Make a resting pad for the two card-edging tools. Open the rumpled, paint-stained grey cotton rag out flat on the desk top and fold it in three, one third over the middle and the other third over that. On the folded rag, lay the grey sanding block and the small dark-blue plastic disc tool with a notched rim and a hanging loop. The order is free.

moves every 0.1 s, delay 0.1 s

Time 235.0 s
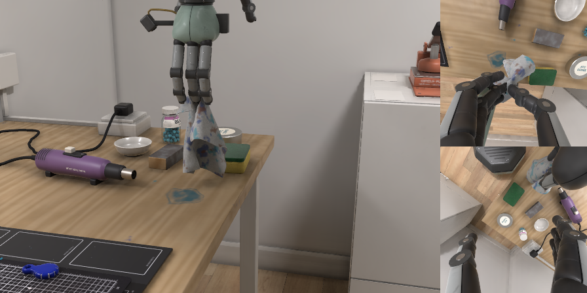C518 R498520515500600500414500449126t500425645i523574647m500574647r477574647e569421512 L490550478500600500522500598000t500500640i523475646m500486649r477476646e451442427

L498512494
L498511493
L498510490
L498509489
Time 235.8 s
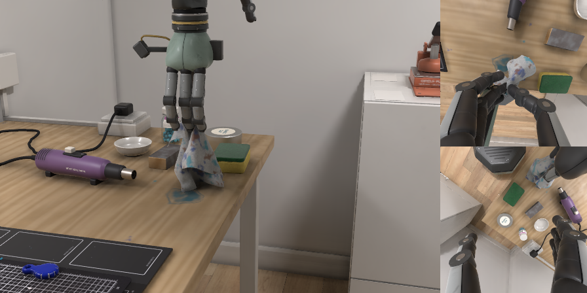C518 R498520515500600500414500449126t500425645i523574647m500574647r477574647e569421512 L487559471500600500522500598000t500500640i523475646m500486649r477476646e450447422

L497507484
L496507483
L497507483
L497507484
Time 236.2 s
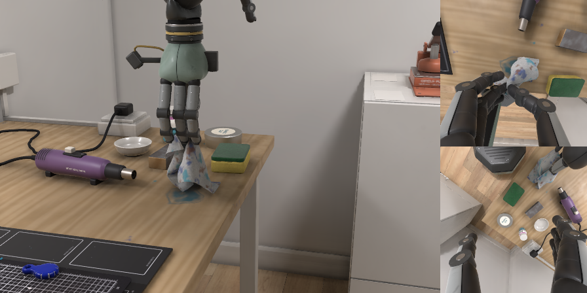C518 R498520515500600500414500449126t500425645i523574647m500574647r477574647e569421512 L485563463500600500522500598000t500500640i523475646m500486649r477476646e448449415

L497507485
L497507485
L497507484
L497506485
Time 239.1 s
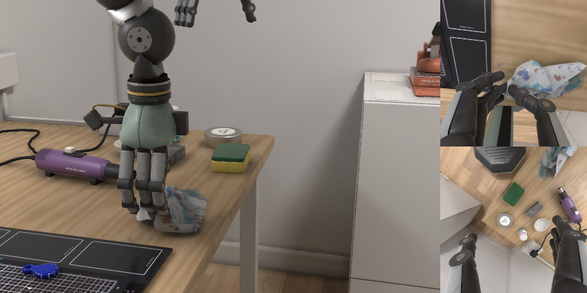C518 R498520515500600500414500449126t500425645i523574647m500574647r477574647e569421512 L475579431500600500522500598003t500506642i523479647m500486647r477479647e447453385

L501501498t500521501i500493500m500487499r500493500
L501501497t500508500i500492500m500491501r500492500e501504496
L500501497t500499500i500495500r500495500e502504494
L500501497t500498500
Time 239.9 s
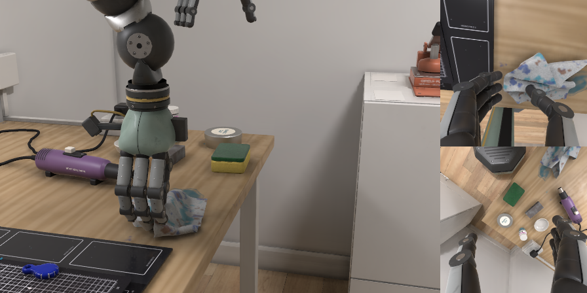C518 R498520515500600500414500449126t500425645i523574647m500574647r477574647e569421512 L475580429500600500522500598040t500530645i523472647m500472646r477472647e448454384

L501494499
L501488499
L501484500
L501483500
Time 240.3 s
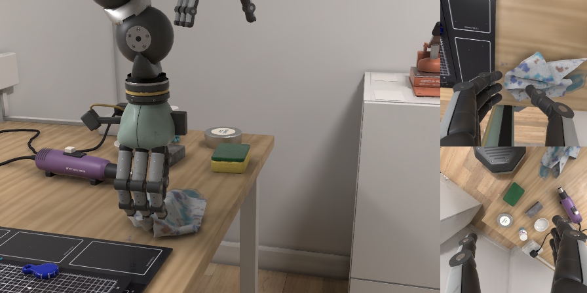C518 R498520515500600500414500449126t500425645i523574647m500574647r477574647e569421512 L475576429500600500522500598040t500530645i523472647m500472646r477472647e448452381

L500482501
L500482500500500501500
L500481501500499501500
L501480502
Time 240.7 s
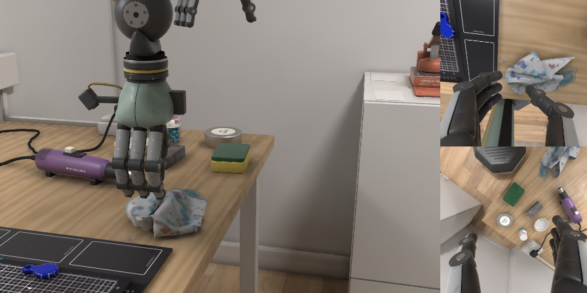C518 R498520515500600500414500449126t500425645i523574647m500574647r477574647e569421512 L475568430499600501521500598040t500530645i523472647m500472646r477472647e448449378

L500480503500499500500
L499479504500498500500
L500479506500498500500
L500479507500498500500
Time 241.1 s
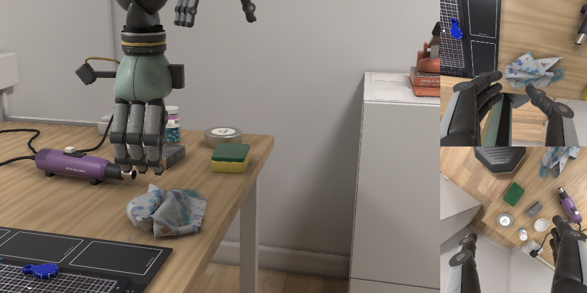C518 R498520515500600500414500449126t500425645i523574647m500574647r477574647e569421512 L474560432499600501519499598040t500530645i523472647m500472646r477472647e448446375

L499478508500498500500
L498477509500498500500
L498479510500498500500
L497479512500498500500
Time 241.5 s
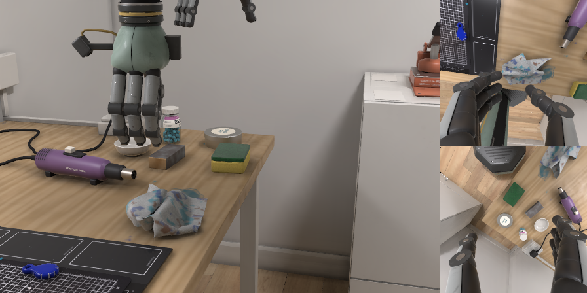C518 R498520515500600500414500449126t500425645i523574647m500574647r477574647e569421512 L473551435500600501516499599040t500530645i523472647m500472646r477472647e448443375

L497479514500498500500
L498480514499498500500
L497481515499498500500
L497483516500498500500
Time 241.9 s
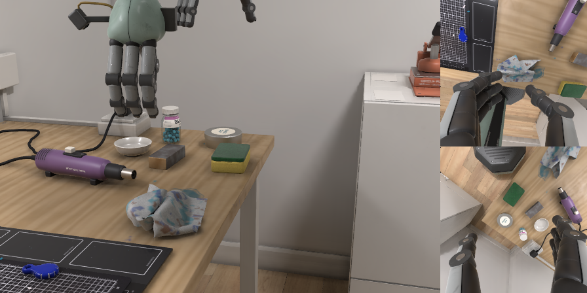C518 R498520515500600500414500449126t500425645i523574647m500574647r477574647e569421512 L471542442500600500513500599040t500530645i523472647m500472646r477472647e447442379

L497484516500498500500e497493514
L497485515e497492515
L497485515500499500500
L498487514500498500500
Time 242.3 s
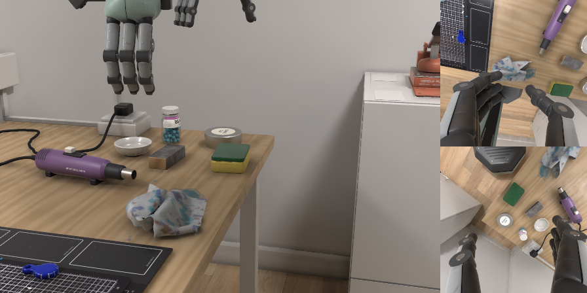C518 R498520515500600500414500449126t500425645i523574647m500574647r477574647e569421512 L469536449500600501511499599040t500530645i523472647m500472646r477472647e446439384

L498489514
L498490513500499501500
L498491512500499501500
Re498503498 L499493510500499500500e499494511
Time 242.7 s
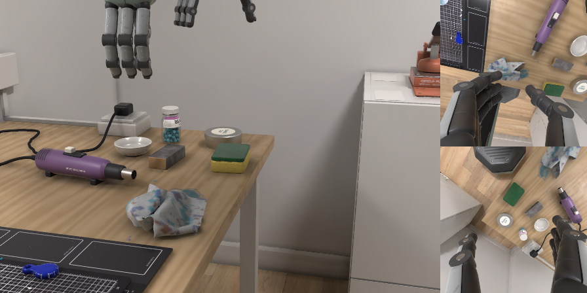C518 R498520515500600500414500449126t500425645i523574647m500574647r477574647e569421512 L467532455499600501509500600040t500530645i523472647m500472646r477472647e445437389

L500495506
L501497502
hold
hold
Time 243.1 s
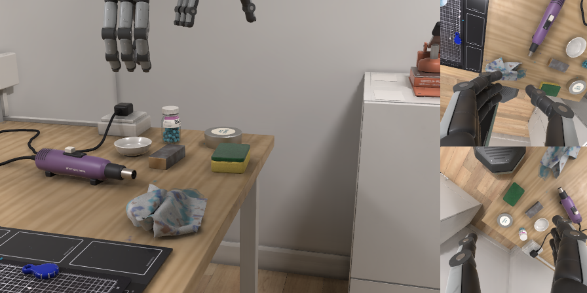C518 R498520515500600500414500449126t500425645i523574647m500574647r477574647e569421512 L467531456500600500508500600040t500530645i523472647m500472646r477472647e445436391

Lr500499500
Lt500506502i500490502m500493502r500490502
Lt500520504i500469503m500478504r500469503
Lt500537502i500440491m500466502r500440491
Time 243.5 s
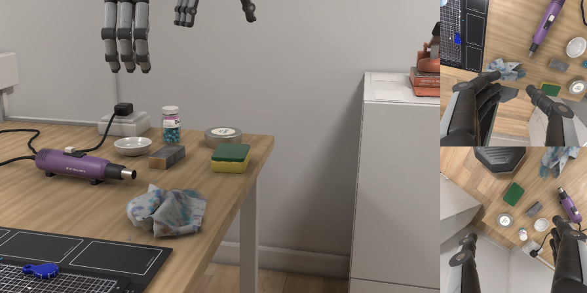C518 R498520515500600500414500449126t500425645i523574647m500574647r477574647e569421512 L467531456500600500508500600055t500536647i523460649m500464649r477460649e445436391

Lt500539499i500445486m500467499r500445486
Lt500529496i500465485m500474496r500465485
Lt500514496i500486491m500486497r500486491
Lt500506497i500489491r500489492
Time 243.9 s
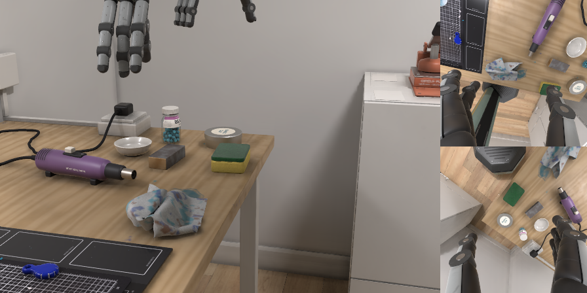C518 R498520515500600500414500449126t500425645i523574647m500574647r477574647e569421512 L467531456500600500508500600126t500573646i523406636m500428647r477406636e445436391

Li500492494
L501499500500499500500t500500499i500494495m500501500r500494495
L501500500500496500500t500496500i500497498m500505500r500498498
L502501501500493500500t500493500m500508500
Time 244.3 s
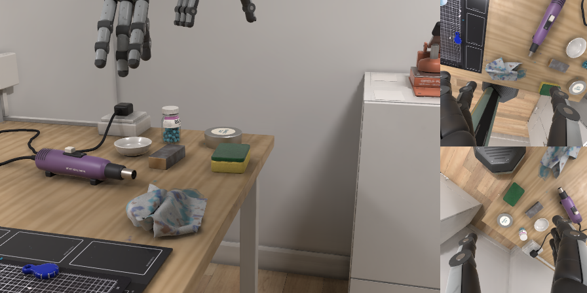C518 R498520515500600500414500449126t500425645i523574647m500574647r477574647e569421512 L467531456500600500506500600126t500573645i523398629m500429647r477399631e445436391

L502501501500491500500t500491500m500510500
L502501501500489501500t500490499m500510499
L502501502500487501500t500491499m500510499
L503501502500487500500t500493500m500510500
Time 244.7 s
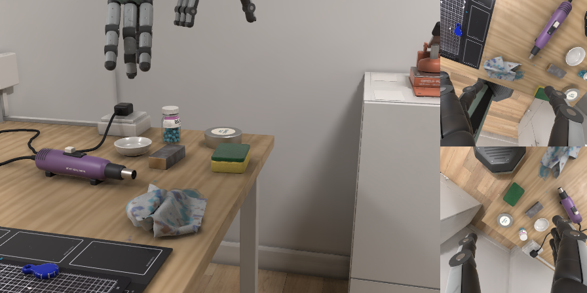C518 R498520515500600500414500449126t500425645i523574647m500574647r477574647e569421512 L467532457499600500490500599102t500561645i523397629m500442647r477400631e445437392

L503502502501486500500t500494500m500510500
L503502502501485500500t500494500m500511500
L503502501500484500500t500492500m500511500
L503503502500483500500t500492500m500511500
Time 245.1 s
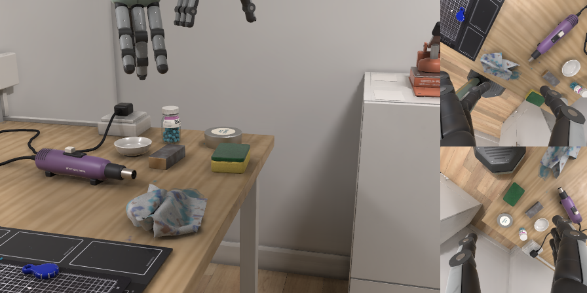C518 R498520515500600500414500449126t500425645i523574647m500574647r477574647e569421512 L468533458499600501467499595082t500555645i523397629m500455647r477400631e445438393

L502503503500482500500t500491500m500511500
L502503502500482500500t500491500m500512500
L503503502500482500500t500491500m500512500e500500506
L503503502500481500500t500491500m500506500e500499507
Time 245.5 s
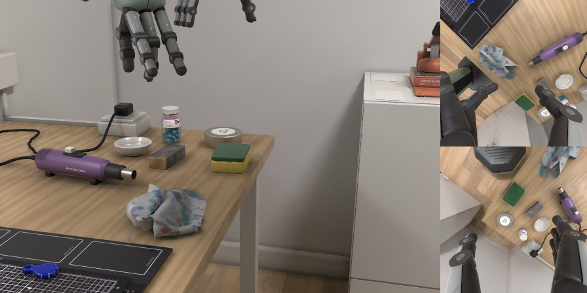C518 R498520515500600500414500449126t500425645i523574647m500574647r477574647e569421512 L468535459500600500443499582059t500545645i523397629m500469647r477400631e445439395

L503502503500481500500t500492500m500505500
L503503502500481500500t500491500m500504500
L503502502500482500500t500489500
L503503502500482500500t500489500
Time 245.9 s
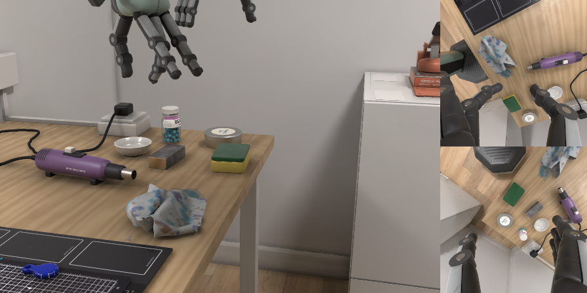C518 R498520515500600500414500449126t500425645i523574647m500574647r477574647e569421512 L469536460500600500424500565046t500537645i523397629m500474647r477400631e445439396

L502503503500482500500t500495499i500501501m500509498r500498498
L502502503500483500500i500501500m500501500
L503502502500484500500t500497499
L503502501500485500500t500497500i500499499m500496501r500496496
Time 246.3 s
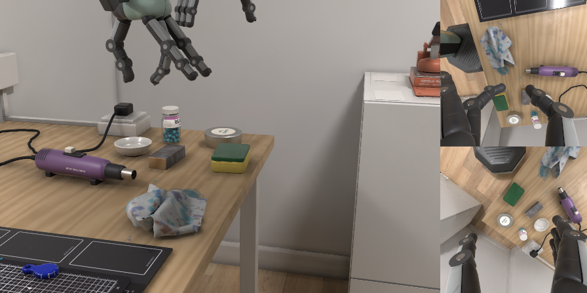C518 R498520515500600500414500449126t500425645i523574647m500574647r477574647e569421512 L469538461500600500408500540035t500529645i523400632m500477646r477401632e445441398

L502502502500485500500i500498498r500496496
L502502502500486500500
L502501501500488500500i500496496
L502501501500489500500i500496496
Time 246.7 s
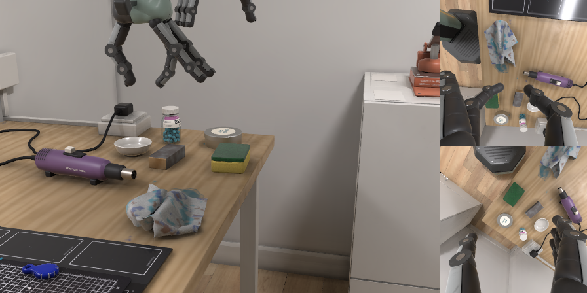C518 R498520515500600500414500449126t500425645i523574647m500574647r477574647e569421512 L470539462500600500402500520034t500527645i523401632m500475647r477400632e445442399

L502501501500490500500
L503501501500491501500
hold
hold
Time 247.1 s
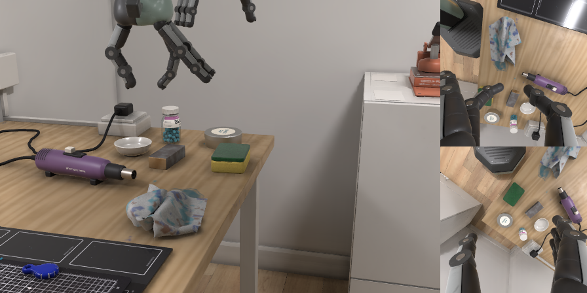C518 R498520515500600500414500449126t500425645i523574647m500574647r477574647e569421512 L470540463500600500400500508034t500527645i523401632m500475647r477400632e445442400

L501499500501500500500
hold
L501499499500500500500
hold
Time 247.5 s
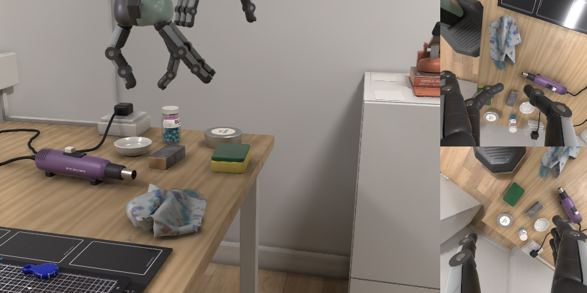C518 R498520515500600500414500449126t500425645i523574647m500574647r477574647e569421512 L470540463500600500400500508034t500527645i523401632m500475647r477400632e445442400

R502503499e498506498 L502502500e500500503
R502509499e498512498 L502508500e500506503
R502515500e498518498 L501515500e500515502
R501521500e498522498 L501521500e500521501
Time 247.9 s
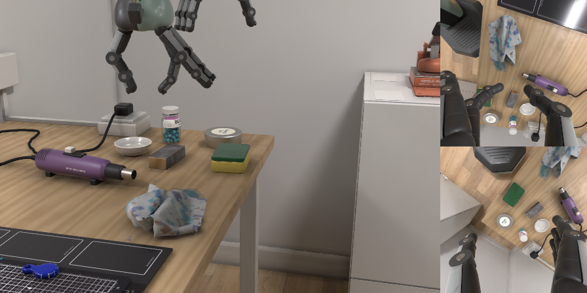C518 R498524515500600500414500449126t500425645i523574647m500574647r477574647e569425512 L470544463500600500400500508034t500527645i523401632m500475647r477400632e445445400

R501524499e497525498 L501524500e500523502
R502522499e498524498 L502522499e500522502
R502520500e498522499 L502520499e500521502
R502517500e498520498 L502517499e500519501
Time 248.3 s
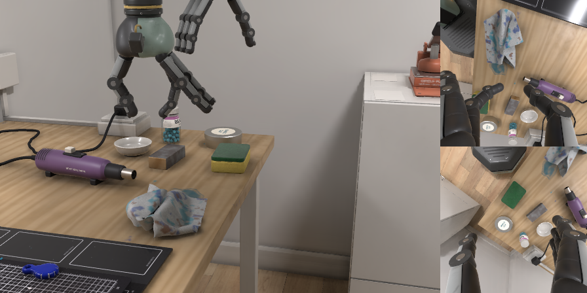C518 R498534515500600500414500449126t500425645i523574647m500574647r477574647e569435512 L470554463500600500400500508034t500527645i523401632m500475647r477400632e445455400

R502516499e498520498 L501516500e500519501
R502518499e498521498 L501518500e500520501
R502519500e498521498 L501519499e500520501
R501519500e498521498 L501518499e500520501
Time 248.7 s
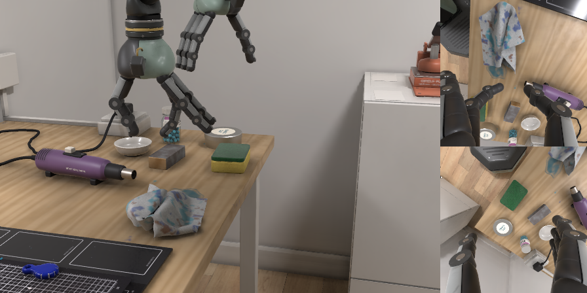C518 R498542515500600500414500449126t500425645i523574647m500574647r477574647e569443512 L470563463500600500400500508034t500527645i523401632m500475647r477400632e445463400

R501517499e498520498 L502517500e500519501
R502517499e498520498 L502517500e500519501
R502518499e498521499 L501518500e500520502
R502516500e499519499 L501516499e500518501
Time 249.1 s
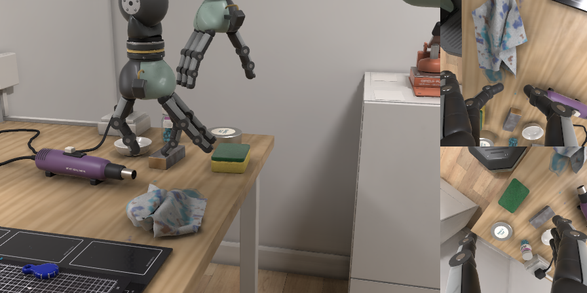C518 R498549515500600500414500449126t500425645i523574647m500574647r477574647e569449512 L470570463500600500400500508034t500527645i523401632m500475647r477400632e445469400

R501512500e499516498 L501513499e500515500
R502509500e499514498 L502509499e500513500
Le500507501
hold
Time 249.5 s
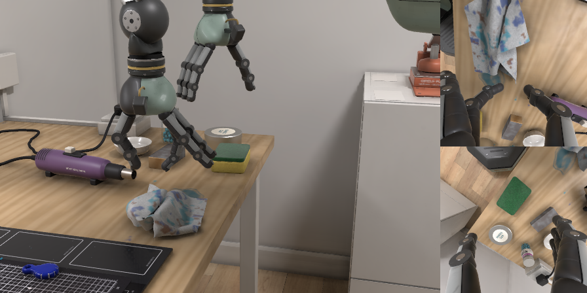C518 R498555515500600500414500449126t500425645i523574647m500574647r477574647e569456512 L470575463500600500400500508034t500527645i523401632m500475647r477400632e445477400

L501499500
hold
hold
L501501500
L501503500
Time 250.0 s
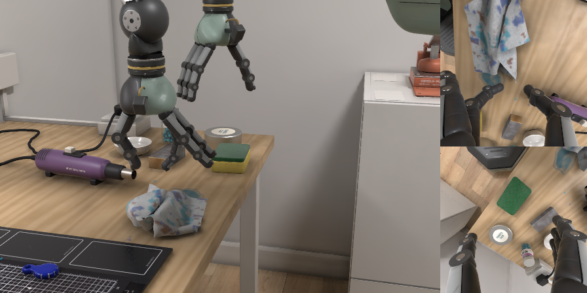C518 R498555515500600500414500449126t500425645i523574647m500574647r477574647e569456512 L470575463500600500400500508034t500527645i523401632m500475647r477400632e445477400

L501505499
L501506499
L501507499
L500508500
